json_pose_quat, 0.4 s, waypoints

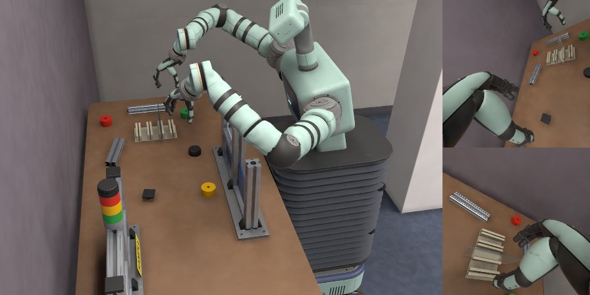R 558 -216 240, -9 8 -99, 89 -44 -12, 61, tips 13 2 104, 18 76 106, 4 76 105. L 544 201 359, -3 -9 -100, -69 72 -4, 63, tips 5 -4 104, 18 -84 106, 3 -75 106. Base. Camera 645 1470 1142, -14 -80 -58, -99 17 0
{"right": {"position": [0.558, -0.216, 0.240], "rotation": [0.059, -0.848, -0.526, 0.015], "gripper": 0.061, "thumb": [0.013, 0.002, 0.104], "index": [0.018, 0.076, 0.106], "middle": [0.004, 0.076, 0.105]}, "left": {"position": [0.544, 0.201, 0.359], "rotation": [0.031, 0.372, -0.927, 0.035], "gripper": 0.063, "thumb": [0.005, -0.004, 0.104], "index": [0.018, -0.084, 0.106], "middle": [0.003, -0.075, 0.106]}, "base": [0.000, 0.000, 0.000]}

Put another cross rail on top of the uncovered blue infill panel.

{"right": {"position": [0.612, -0.317, 0.195], "rotation": [0.035, -0.944, -0.328, 0.003], "gripper": 0.062, "index": [0.018, 0.077, 0.106]}, "left": {"position": [0.544, 0.201, 0.358], "thumb": [0.005, -0.004, 0.103], "index": [0.019, -0.085, 0.106]}}
